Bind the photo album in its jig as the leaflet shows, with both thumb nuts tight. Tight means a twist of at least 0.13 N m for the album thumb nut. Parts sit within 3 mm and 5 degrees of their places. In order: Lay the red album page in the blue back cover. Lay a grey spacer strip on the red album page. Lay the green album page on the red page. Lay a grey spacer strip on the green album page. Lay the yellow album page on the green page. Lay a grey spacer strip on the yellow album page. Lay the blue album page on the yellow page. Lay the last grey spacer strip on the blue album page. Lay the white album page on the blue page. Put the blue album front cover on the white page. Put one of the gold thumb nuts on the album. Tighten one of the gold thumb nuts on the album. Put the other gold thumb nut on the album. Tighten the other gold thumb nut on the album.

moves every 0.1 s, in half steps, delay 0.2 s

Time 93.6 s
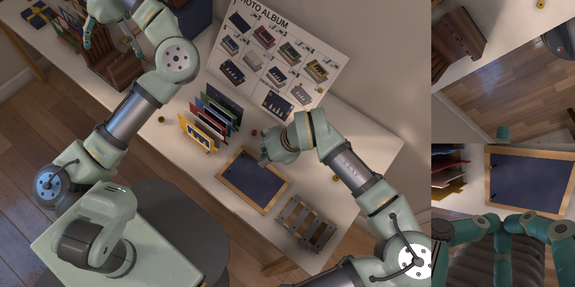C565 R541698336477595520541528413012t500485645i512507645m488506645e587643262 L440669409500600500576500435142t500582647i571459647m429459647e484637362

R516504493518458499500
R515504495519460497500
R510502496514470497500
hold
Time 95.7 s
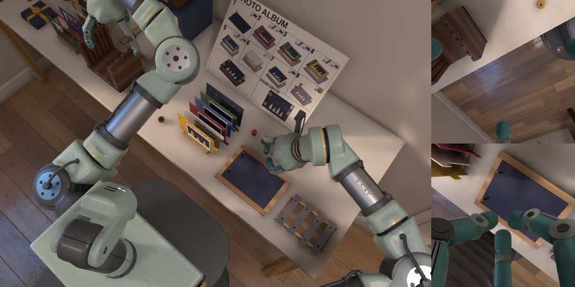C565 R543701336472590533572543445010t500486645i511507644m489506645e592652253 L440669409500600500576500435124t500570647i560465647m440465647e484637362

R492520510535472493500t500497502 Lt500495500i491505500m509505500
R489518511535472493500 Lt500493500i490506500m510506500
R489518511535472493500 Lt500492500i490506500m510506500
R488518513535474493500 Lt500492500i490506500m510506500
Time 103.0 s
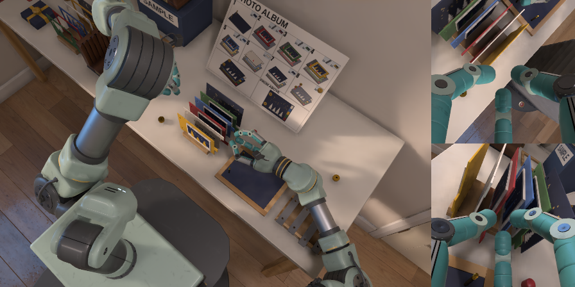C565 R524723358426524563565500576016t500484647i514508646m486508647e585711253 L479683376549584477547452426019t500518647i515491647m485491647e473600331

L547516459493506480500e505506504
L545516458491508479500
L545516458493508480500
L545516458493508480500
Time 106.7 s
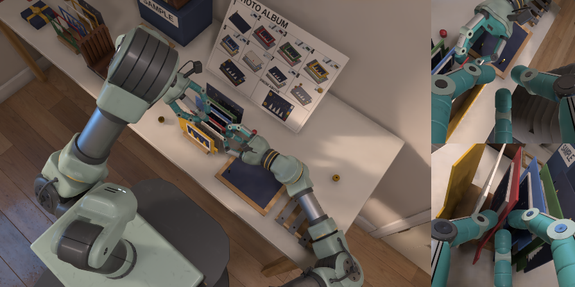C565 R516727366426524563565500576013t500485647i513507646m488507647e581713262 L497689361566567465526437427019t500518647i515491647m485491647e475602332

hold
hold
Rt500505499i496498500m504498500
Rt500506499
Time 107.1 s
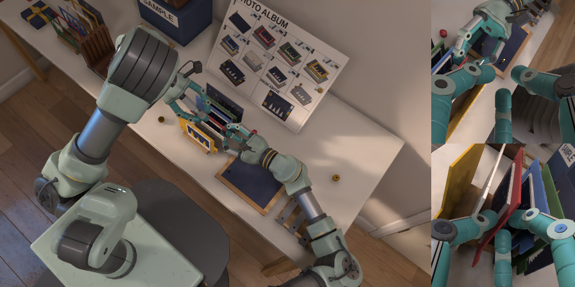C565 R515727366426524563565500576013t500485647i513507646m488507647e581713262 L497689361566567465526437427019t500518647i515491647m485491647e475602332

Rt500506500i495498500m505497500
Rt500499500i497499500m505497500
Rt500505497i493496496m507495496
Rt500518489i479487484m521487484
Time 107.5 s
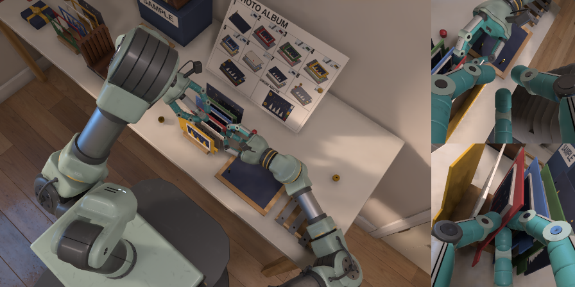C565 R515727366426524563565500576005t500489647i509506647m491506648e581713262 L497689361566567465526437427019t500518647i515491647m485491647e475602332

Rt500528481i469481471m531482470
Rt500530478i468481467m533480465
Rt500529479i468481468m532480467
hold
Rt500528480
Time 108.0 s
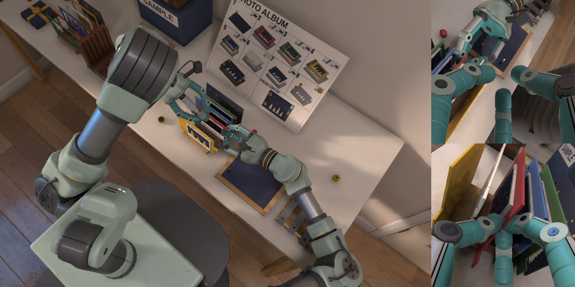C565 R515727366426524563565500576000t500492645i505504644m495504645e581713262 L497689361566567465526437427019t500518647i515491647m485491647e475602332

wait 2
R499496497
R502494494
R506492492
R508492490 L499498497
R509492489
R509492489
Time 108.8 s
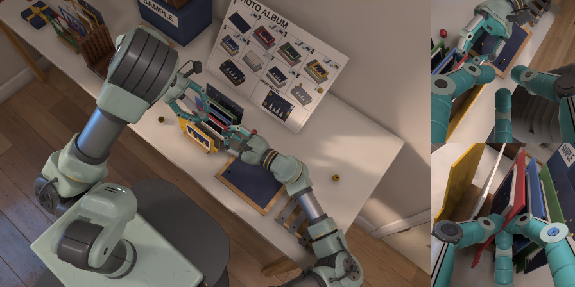C565 R516726365426524563565500576000t500492645i505504644m495504645e581712261 L497689361566567465526437427019t500518647i515491647m485491647e475602332

R509492489
R508490490
R508490490m532480467
R509490489
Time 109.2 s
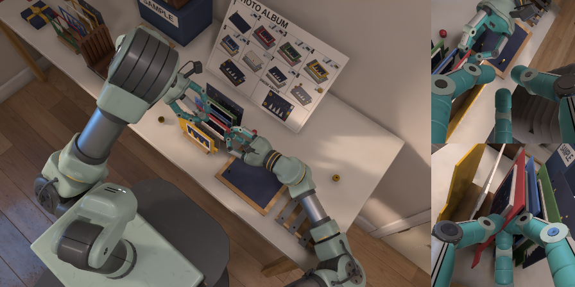C565 R518726364426524563565500576000t500492645i505504644m495504645e582712259 L497689361566567465526437427019t500518647i515491647m485491647e475602332

R506492490
R504492491
hold
R499496497
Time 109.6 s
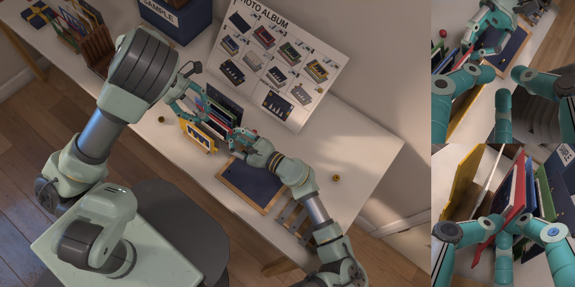C565 R520725362427524563565500576000t500492645i505504644m495504645e583711258 L497689361566567465526437427019t500518647i515491647m485491647e475602332

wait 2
R502482494
R506468490
R512452486
R516448483
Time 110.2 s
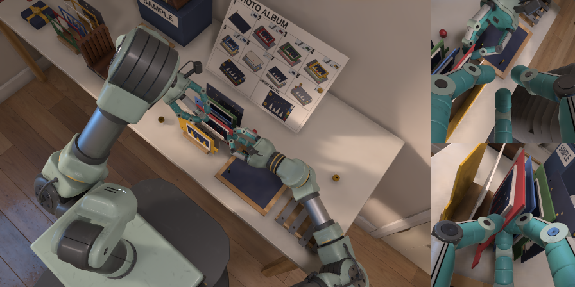C565 R520724362426524563565500576000t500492645i505505644m495504645e584710257 L497689361566567465526437427019t500518647i515491647m485491647e475602332

R519446480
R525452476
R535462467
R545474458e516484455
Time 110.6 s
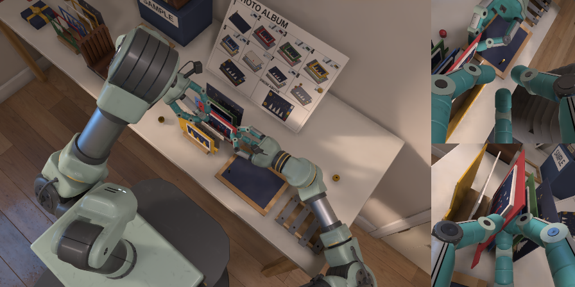C565 R523716359427525563565500576000t500492645i505505644m495504645e587705254 L497689361566567465526437427019t500518647i515491647m485491647e475602332

R555486451
R559492446
R561494445
R564496444
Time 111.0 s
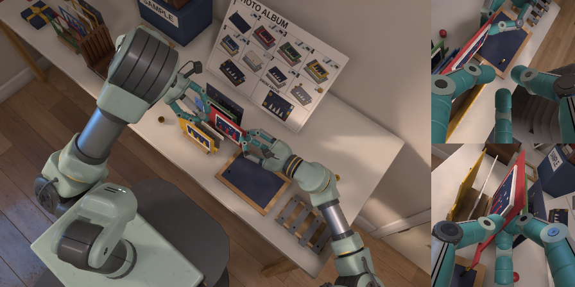C565 R531712353427525563565500576000t500492645i505505644m495504645e590703246 L497689361566567465526437427019t500518647i515491647m485491647e475602332

R563496446
R561498447
R551498454
R540498460499500502500
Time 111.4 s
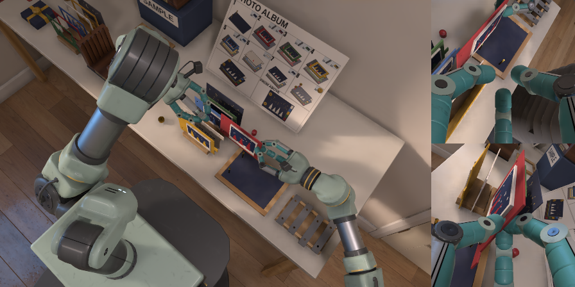C565 R542712344427524563565500576000t500492645i505505644m495504645e591702236 L498689361566567465526437427019t500518647i515491647m485491647e475602332

R526498468490500509500
R518498473481502516500
R511498479471502523500
R510498480467504523500
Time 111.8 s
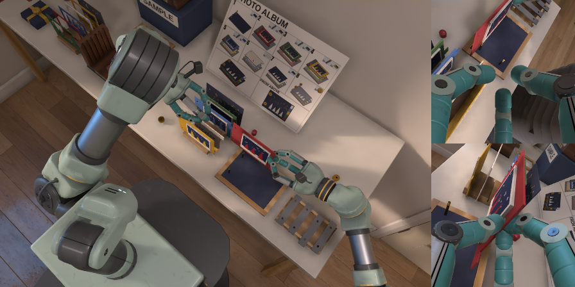C565 R548712337426524563565503576000t500492645i505505644m495504645e591702230 L498689360566567465526437427019t500518647i515491647m485491647e475602332

R509498484466504525500
R509500484466504525500
R506500485466504525500
R505502487466504525500
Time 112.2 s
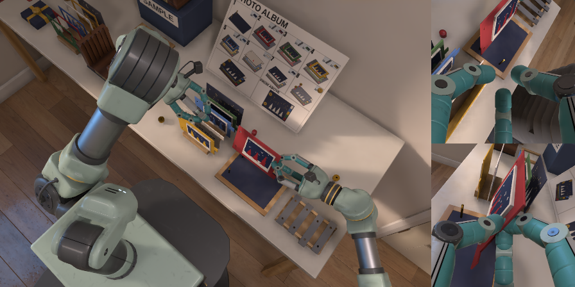C565 R550712334424525560565526572000t500492645i505505644m495504645e592700229 L498689361566567465526437427019t500518647i515491647m485491647e475602332

R505500489466504525500
R504502491466502525500
R504502491466502525500
R502502490466502525500
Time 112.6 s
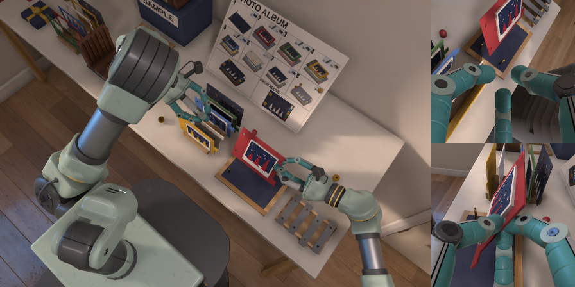C565 R552713332422525557561548563000t500492645i505505644m495504645e592698228 L498689360566567465526437427019t500518647i515491647m485491647e475602332

R501502492466504525500
R501502492466504525500
R501504492466504525500
R500506494466504525500
